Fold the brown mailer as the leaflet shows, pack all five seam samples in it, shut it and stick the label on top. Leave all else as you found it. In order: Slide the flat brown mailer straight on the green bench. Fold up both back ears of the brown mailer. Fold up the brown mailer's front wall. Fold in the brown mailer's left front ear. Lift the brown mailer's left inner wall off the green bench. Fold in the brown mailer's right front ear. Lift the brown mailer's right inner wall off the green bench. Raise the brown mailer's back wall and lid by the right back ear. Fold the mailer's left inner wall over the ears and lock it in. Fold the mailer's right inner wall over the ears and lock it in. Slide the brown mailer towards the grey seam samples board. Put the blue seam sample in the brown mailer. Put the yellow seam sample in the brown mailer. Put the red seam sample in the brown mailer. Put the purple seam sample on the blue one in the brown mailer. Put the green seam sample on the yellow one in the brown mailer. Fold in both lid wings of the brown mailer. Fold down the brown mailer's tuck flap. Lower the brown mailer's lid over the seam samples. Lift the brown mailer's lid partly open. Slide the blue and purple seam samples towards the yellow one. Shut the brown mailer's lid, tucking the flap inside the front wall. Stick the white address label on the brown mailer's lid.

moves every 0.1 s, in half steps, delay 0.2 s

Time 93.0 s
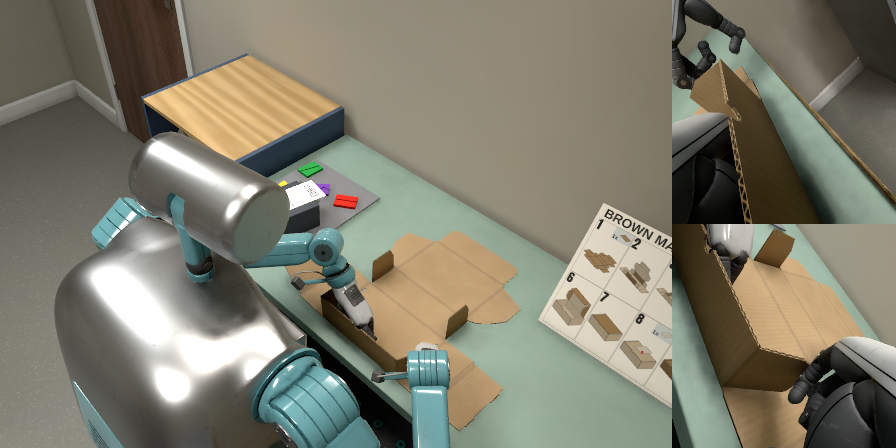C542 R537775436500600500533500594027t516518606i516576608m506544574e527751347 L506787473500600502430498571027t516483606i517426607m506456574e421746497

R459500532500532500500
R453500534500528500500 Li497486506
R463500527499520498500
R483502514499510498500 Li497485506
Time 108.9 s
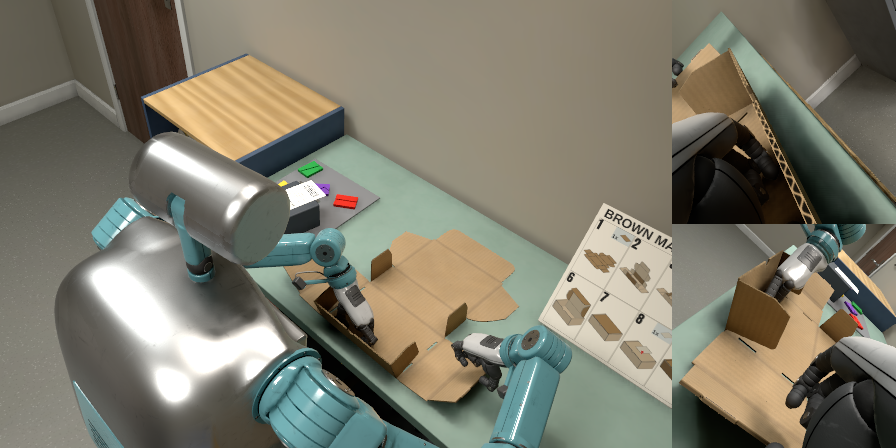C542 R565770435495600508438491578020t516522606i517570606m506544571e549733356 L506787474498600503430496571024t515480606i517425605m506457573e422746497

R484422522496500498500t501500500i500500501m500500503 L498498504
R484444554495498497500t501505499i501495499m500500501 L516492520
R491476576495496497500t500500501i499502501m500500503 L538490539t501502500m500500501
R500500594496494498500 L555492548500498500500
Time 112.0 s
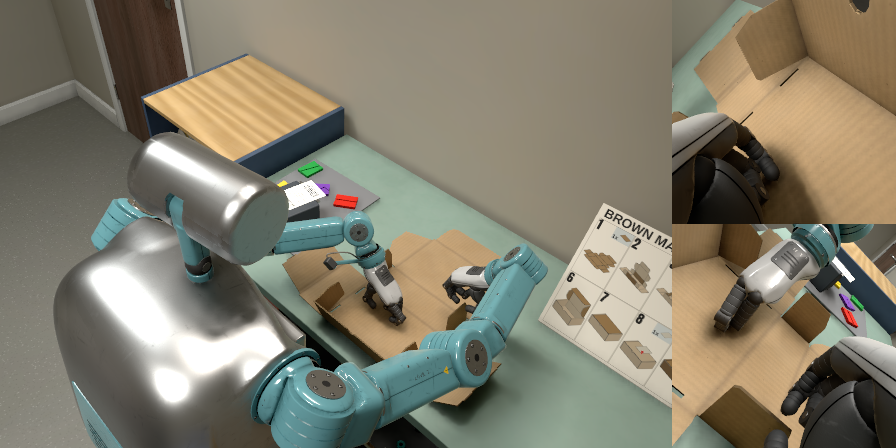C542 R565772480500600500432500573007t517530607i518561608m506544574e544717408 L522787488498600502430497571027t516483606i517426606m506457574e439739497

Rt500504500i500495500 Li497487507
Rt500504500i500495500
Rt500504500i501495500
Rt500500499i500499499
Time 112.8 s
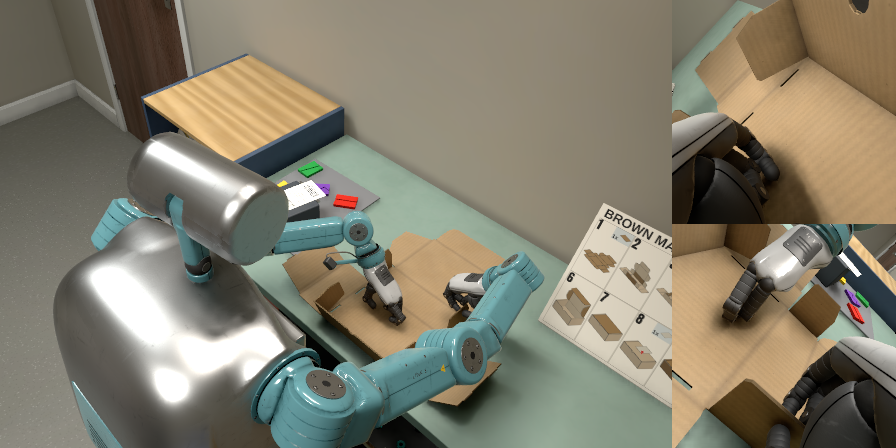C542 R564775480500600500432500573000t518536605i520551605m506544573e544717409 L522787488499600502430498571026t516483607i516425606m506457574e439739497

R504502502t503518489i503486491m500500497
Rm500500497
Rm500500497
Rt502519488i503486490m500500497 Li496484506
R496496495
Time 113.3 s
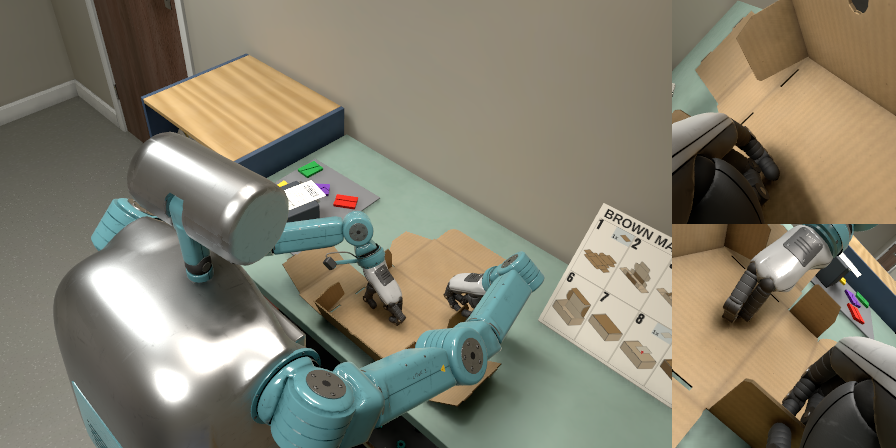C542 R564775480500600500431500573000t518536606i520550606m506545570e544717408 L522787488499600502430498571026t516482606i517425606m506457574e439739497

R485484484m500500497 Lt498501500
R476480476 Lt499501500
R472484471i503485489m500500497
R470490468 Li496483506
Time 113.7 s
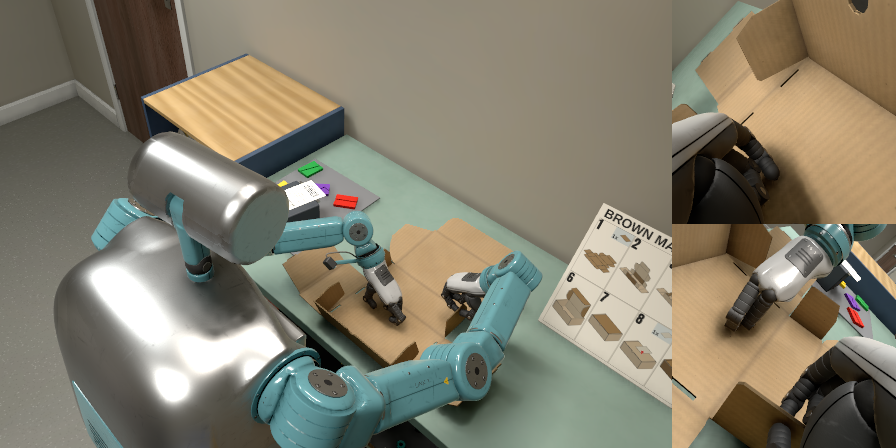C542 R561772477501600501431500573000t518537607i520550607m506546567e546723401 L522787488499600502430498571026t515482606i516425606m506457574e439739497

R466494466
R463502466i503485487m500499498
R466510466e504524454 Lt500502501
R467516467
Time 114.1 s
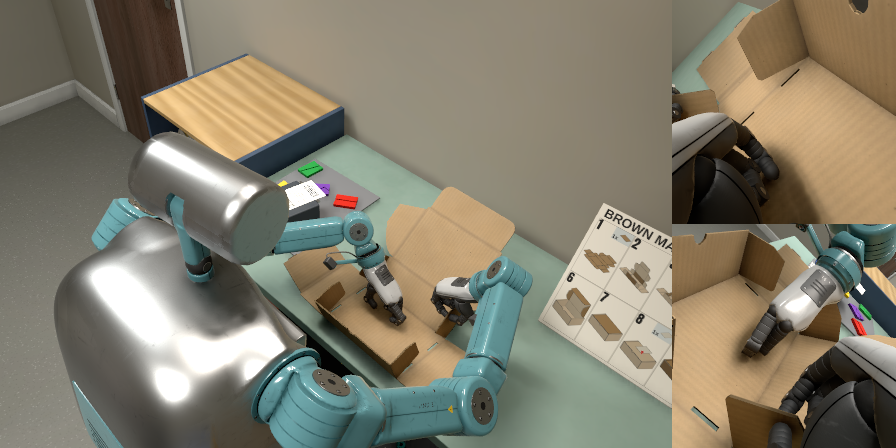C542 R554770470501600501432500573000t517537606i520551608m506546564e547730390 L522787488499600501430498571026t515482606i516424606m506457574e439739497

R469522471 Lt501503501
R473526475
R478528479
R487522487
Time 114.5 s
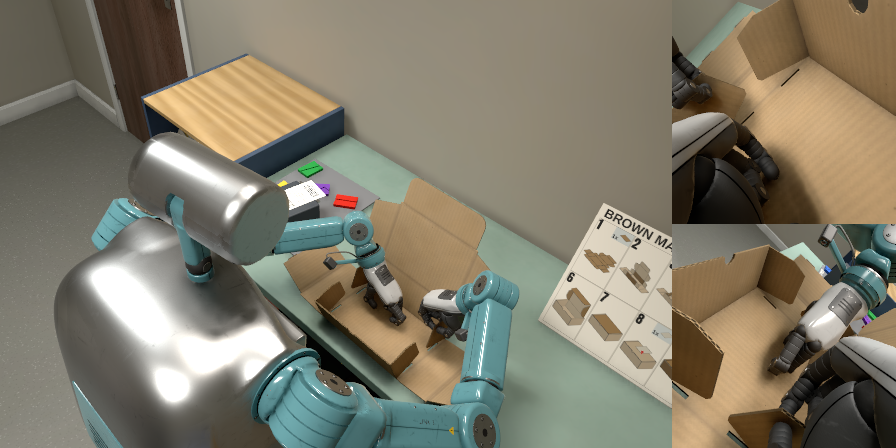C542 R548773464501600501432500573000t517537606i520551607m506545563e547735382 L522787488499600502430498571026t515482607i516424606m506457574e439739497

R495514494 Lt501504500
hold
Li496483505
hold
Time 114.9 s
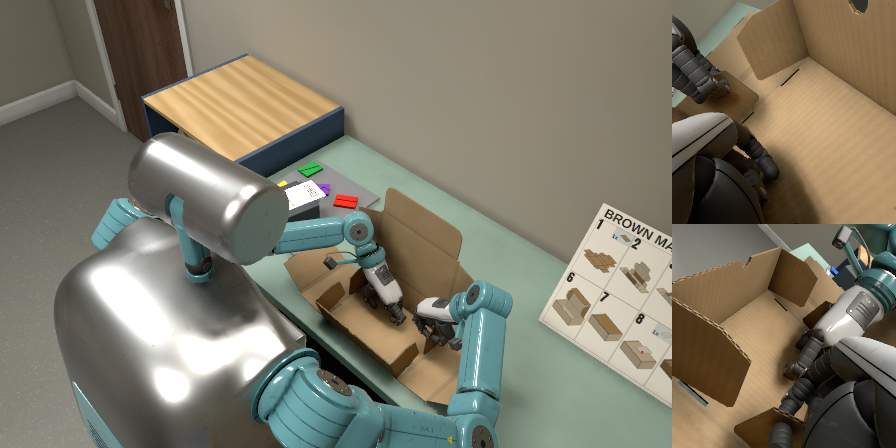C542 R546775462501600501432500573000t517537606i520551608m506545562e546736380 L522787488499600502430498571026t515482606i516424606m506457574e439739497

R500508503498508501500i504484486 Lt502504500
R495508507498520501500t504517489 Lt502505500
R495510509497526502500
R493510511498528504500
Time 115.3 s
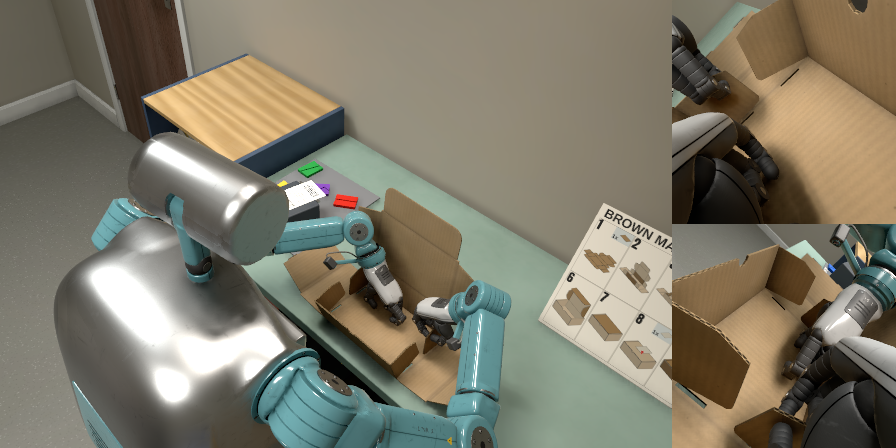C542 R545775463501600501437500578000t517537606i519551608m506545562e545737378 L522787488499600502430498571026t515482606i516424606m506457574e439739497

R494510512500530503500 Lt502505500
R495510509498530501500
R498510507498520501500
Li497486506
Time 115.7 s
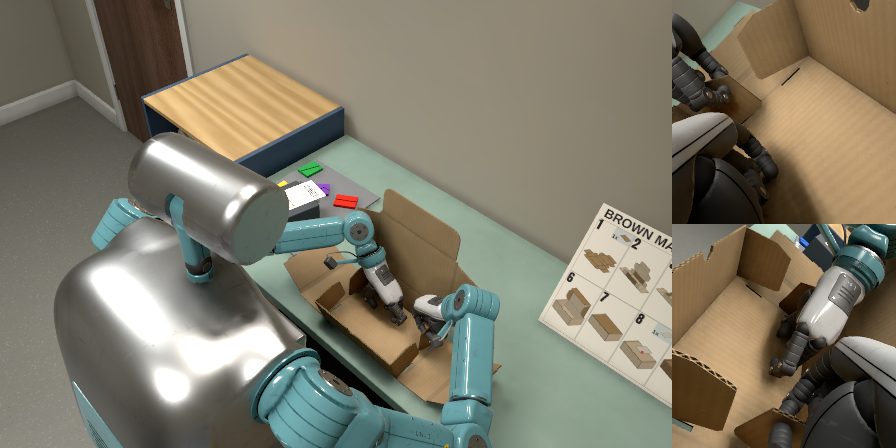C542 R544775465501600500455500589000t517537606i519550607m506546562e544739377 L523787488499600502430498571028t516482606i516422606m506457574e439739497

R500508500500502503500 Li497487506
R500508500
Li497488506
L492526503
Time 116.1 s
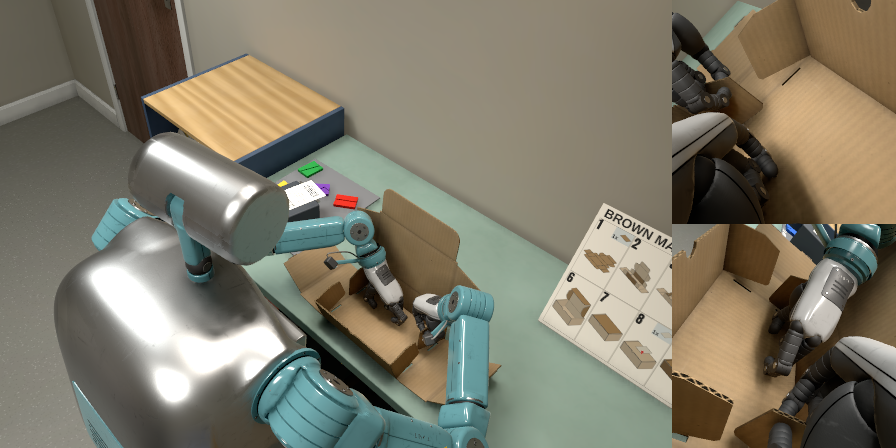C542 R543775465501600501458500591000t517537606i519550607m506546562e543740376 L523787488499600502430498571028t517483607i516422606m506457574e439739497

L494492505i497489506
L498452504501500504500t500502500
L504420502t499498499i498495502
L504404505500500500500i502508497
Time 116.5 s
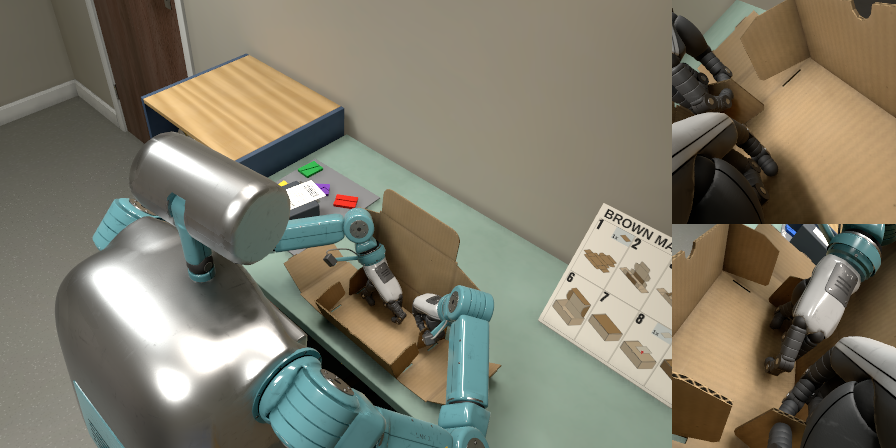C542 R543775466501600501458500591000t517537606i519550607m506546562e543740376 L522782489497600502430497571036t517486607i514412612m506457574e439738499

L504404505499500498500t499497499i502511495
L501408507i502510496
L492418509497498500500
L475432517494494499500
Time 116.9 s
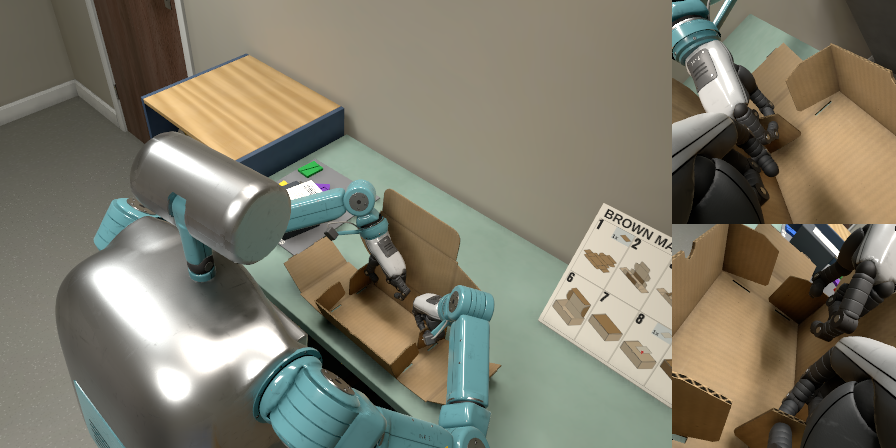C542 R543775466501600501458500591000t517537606i519550607m506546562e543740376 L523761490498600502430498571028t516483606i516422608m506457574e441731504

L448454528492488499500
L427472540489484499500
L413486545487482500500
L409490546486482498500
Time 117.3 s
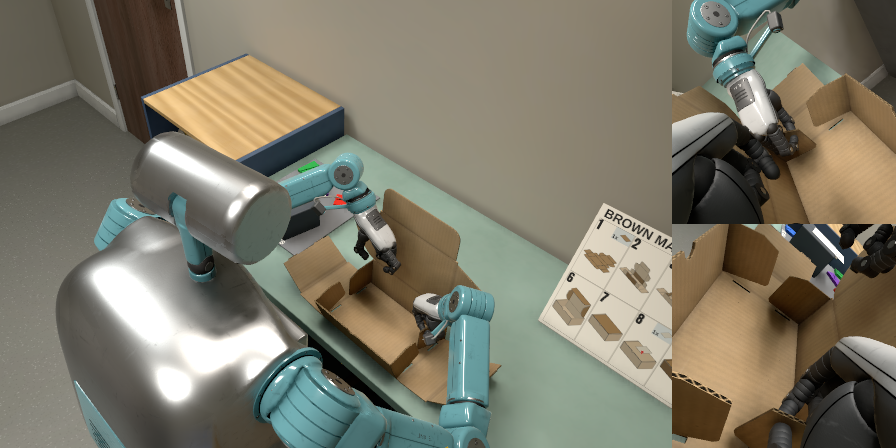C542 R543775466501600501458500591000t517537606i519550607m506546562e543740376 L513750495500600496424502565027t516482606i516424608m506457574e432730509

L407492547486482498500
L407492547487480500500
L410496547487480500500
L412502546486478498500
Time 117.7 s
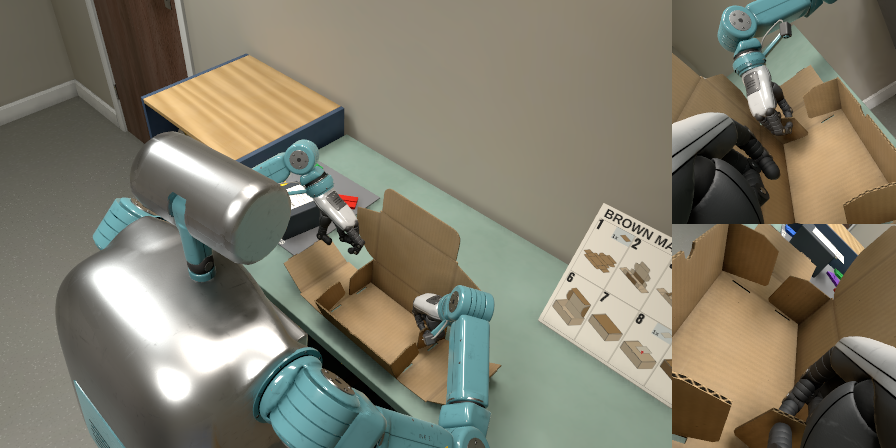C542 R543775466500600501458500591000t517537606i519550607m506546562e543740376 L493748505503599487416509553027t516482606i516424608m506457574e410732513

L417514547483476495500
L423526548481472495500
L426532545481470495500
L426536545482470494500
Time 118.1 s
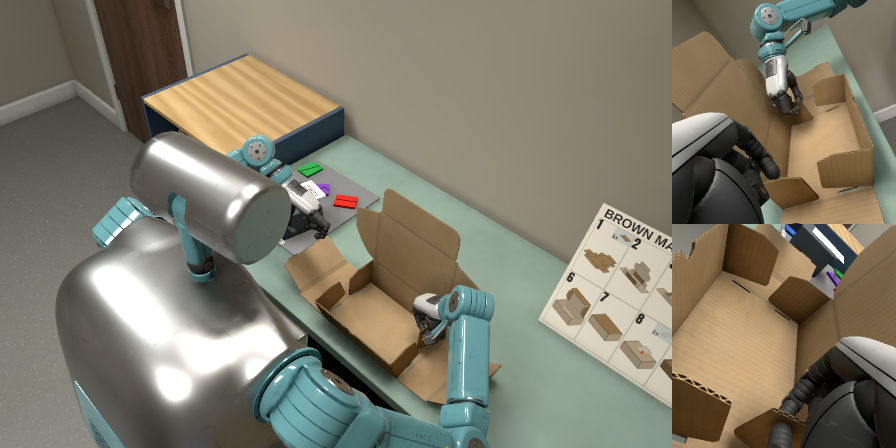C542 R543775466500600501458500591000t517537606i519550607m506546562e543740376 L475750515510597476408518535027t516482606i516424608m506457574e388732510

L427538547482470494500
L438532541485474494500
L464518523493486498500
Rt504517490i504484485 L489506506498496501500
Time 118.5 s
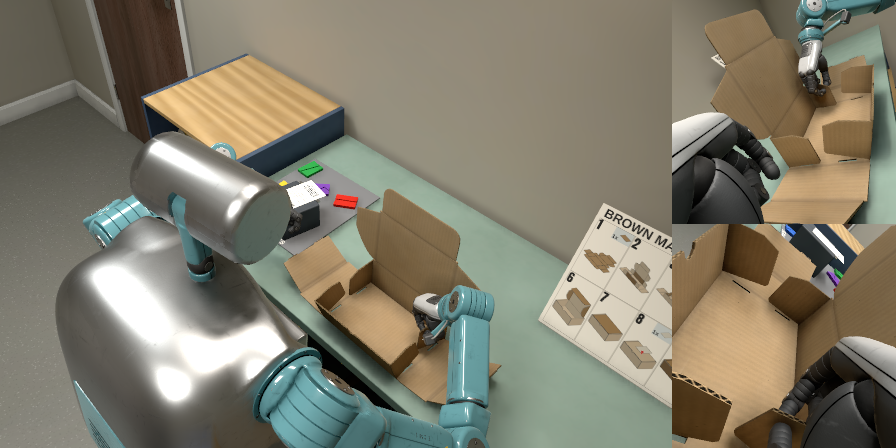C542 R543775466501600501458500591000t517537606i519550607m506546562e543740376 L460757524521592467404526511027t516482606i516424608m506457574e373732502

hold
hold
hold
Lt501503506i500496507m500500507
Lt502511514i501485515m499495525
